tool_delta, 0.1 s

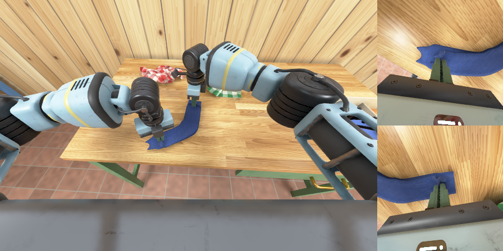R 25 421 422, 0 100 -1, 14 1 99, 3. L -108 421 237, 0 100 1, 92 0 39, 3. Base. Head 0 55. Camera 1247, 0 82 57, 100 0 0

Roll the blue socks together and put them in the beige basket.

R500500504500500500497 L501501505500500500497 B500500500
